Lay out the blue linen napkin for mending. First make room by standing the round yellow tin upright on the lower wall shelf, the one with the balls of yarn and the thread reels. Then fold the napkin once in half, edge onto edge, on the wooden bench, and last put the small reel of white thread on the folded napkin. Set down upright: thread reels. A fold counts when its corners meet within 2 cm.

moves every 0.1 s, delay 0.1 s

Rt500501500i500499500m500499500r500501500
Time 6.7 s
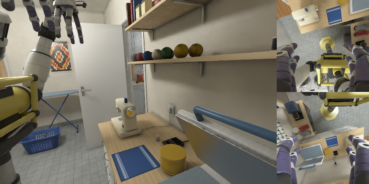C512 R410453377500600500487500599202t529383735i529616735m471616735r471384735e351427293 L402453474500600500513500401202t529617735i529383734m471383734r471617734e326427544

R503504501499498499500t500512500i500488500m500488500r500512500e507503498
R508511503498494498500e518507495
R517523507496488497500t500510499i500489499m500490499r500511499e524509496
R525533510495483496500t500506499i500497499r500503499
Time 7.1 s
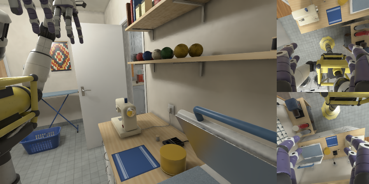C512 R413458378503600497478503597182t529396735i529603735m471604735r471397735e357429292 L401453474500600500513500401202t529617735i529383734m471383734r471617734e326427544

R529539512494479495500t500505500i500496500m500496500r500504500
R530542513493477493500t500498501i500493501m500493501r500507501
R532544513493476492500t500509503i500476503m500476503r500524503
R532544513494477492500t500503501i500494501m500493501r500506501
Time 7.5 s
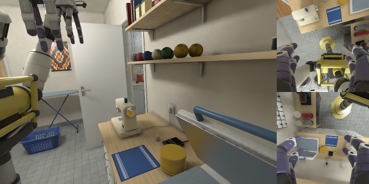C512 R425473383512599490452514586173t529398735i529597735m471597735r471403735e364432292 L402453474500600500513500401202t529617735i529383734m471383734r471617734e326427544

R532544513494477493500t500516501i500482502m500482502r500518502e519511496
R531544512495477493500t500496498i500513498m500513498r500487498e518511496
R531543512495477492500
R532543512495477492500
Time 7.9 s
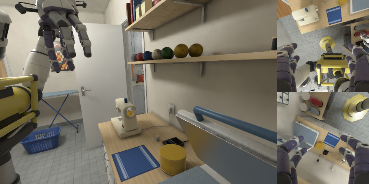C512 R438492388525596487428527563158t529406736i529589737m471589736r471411737e374436293 L402453474500600500513500401202t529617735i529383734m471383734r471617734e326427544

R532544512494476492500
R532544512494476492500
R532544512495477492500e519516491
R532546511495476492500e519517490
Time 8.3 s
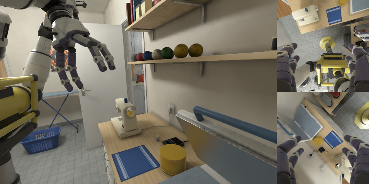C512 R452509394539591488414541532172t529401735i529599735m471598735r471401735e384443291 L402453474500600500513500401202t529617735i529383734m471383734r471617734e326427544

R532545510495476492500e520519489
R533545511494476492500e521521489
R533545512491478492500e522517500
R532545513486481492500e521510517
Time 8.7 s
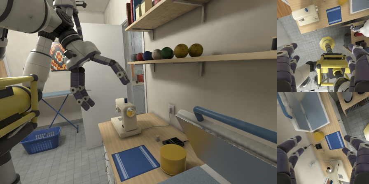C512 R467528399551586494414551497172t529401735i529599735m471599735r471401735e393450290 L402453474500600500513500401202t529617735i529383734m471383734r471617734e326427544

R532545514483483492500e521506530
R531545514482485492500e521506536
R532545513482485491500e520506537
R532545512481484491500e519508538
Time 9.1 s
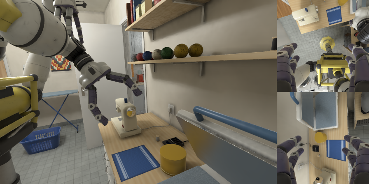C512 R480546404561578487424554464172t529401735i529599735m471599735r471401735e402454301 L402453474500600500513500401202t529617735i529383734m471383734r471617734e326427544

R532546512481484491500e519510539
R532546513481484491500
R532546512481484490500
R532545511481483491500
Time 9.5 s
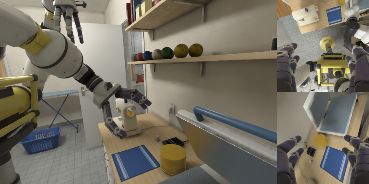C512 R496567410575564481444545430172t529401735i529599735m471599735r471401735e412460323 L402453474500600500513500401202t529617735i529383734m471383734r471617734e326427544

R532545511481483491500e517518538
R532546511481483491500e524531530
R532545512482484491500e535549513
R532546510482484492500e536557506
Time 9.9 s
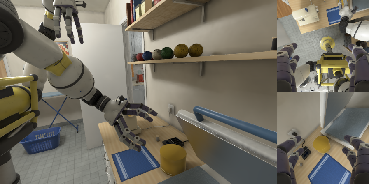C512 R510585416585550484468527409172t529401735i529599735m471599735r471401735e423473335 L401453475500600500513500401202t529617735i529383734m471383734r471617734e326427544

R532545509482484492500e532556504
R530544510482484491500e524546510
R525535508486486492500
R517524505491490494500
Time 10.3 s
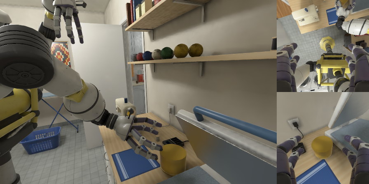C512 R521601420592539490487506401173t529401735i529599735m471599735r471401735e432489339 L402453474500600500513500401202t529617735i529383734m471383734r471617734e326427544

R510513502495494497500
R504505500
R501500500500499500500
hold
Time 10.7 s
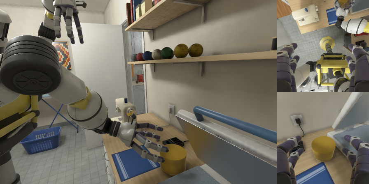C512 R525606421594534495494500400173t529401735i529599735m471599735r471401735e434494342 L402453474500600500513500401202t529617735i529383734m471383734r471617734e326427544

hold
R501500499
hold
R501500499
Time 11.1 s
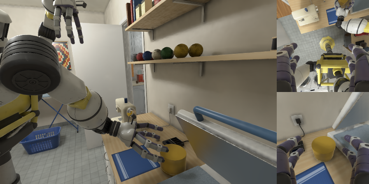C512 R525606421594534495494500400173t529401735i529599735m471599735r471401735e434494342 L402453474500600500513500401202t529617735i529383734m471383734r471617734e326427544

hold
hold
R501501500
R505507499
R509515498
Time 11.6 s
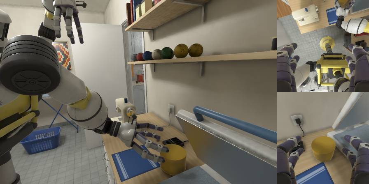C512 R526606421594534495494500400173t529401735i529599735m471599735r471401735e434495342 L401453474500600500513500401202t529617735i529383734m471383734r471617734e326427544

R515526497e512531493
R520532497e515541490
R520533496
R517528498
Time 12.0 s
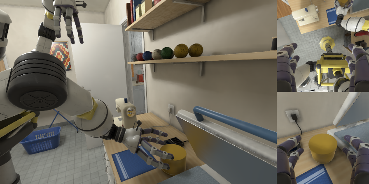C512 R532617420593535494493500400173t529401735i529599735m471599735r471401735e438505340 L402453474500600500513500401202t529617735i529383734m471383734r471617734e326427544

R512522499
R511519499
R510517499
R508514499
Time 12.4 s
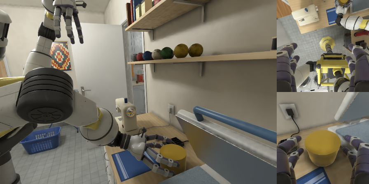C512 R539627420594534494494500400173t529401735i529599735m471599735r471401735e441516341 L402453474500600500513500401202t529617735i529383734m471383734r471617734e326427544

R504507500
R501502500
hold
hold
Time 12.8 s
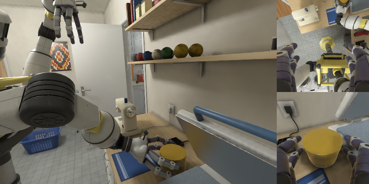C512 R540629419594534495494500400173t529401735i529599735m471599735r471401735e441518341 L402453474500600500513500401202t529617735i529383734m471383734r471617734e326427544

hold
hold
R499500501
hold
R499500501
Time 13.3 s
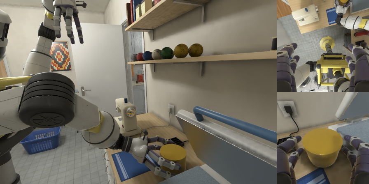C512 R540629420594534495495500400173t529401735i529599735m471599735r471401735e441518341 L402453474500600500513500401202t529617735i529383734m471383734r471617734e326427544

hold
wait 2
Rt500509500i500495500m500495500r500505500
hold
Rt500506500i500495500m500495500r500505500
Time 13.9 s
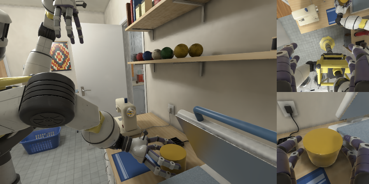C512 R539629420594534495494500400162t529408735i529595735m471595735r471405735e441518341 L402453474500600500513500401202t529617735i529383734m471383734r471617734e326427544

Rt500501500i500495500m500495500r500505500
Rt500499500i500495500m500495500r500505500
Rt500501500i500495500m500495500r500505500
Rt500502500i500495500m500495500r500505500
Rt500503500i500495500m500495500r500505500
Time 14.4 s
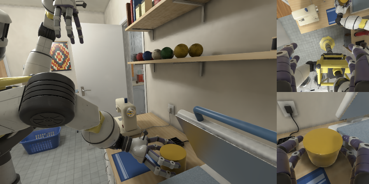C512 R539629420594534495494500400154t529409735i529589735m471589735r471411735e441518341 L402453474500600500513500401202t529617735i529383734m471383734r471617734e326427544

Rt500503500i500495500m500495500r500505500
Rt500504500i500495500m500495500r500505500
Rt500504500i500495500m500495500r500505500
Rt500504500i500495500m500495500r500505500
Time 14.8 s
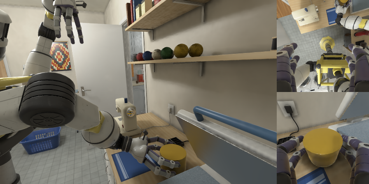C512 R539629420594534495494500400145t529413734i529584734m471583734r471416734e441518341 L402453474500600500513500401202t529617735i529383734m471383734r471617734e326427544

Rt500504500i500495500m500495500r500505500
Rt500504500i500499500m500495500r500505500
Rt500499500m500499500r500505500
Rt500503500i500495500m500495500
Rt500507500i500488500m500489500r500510500
Rt500512500i500482500m500482500r500516500
Rr500517500
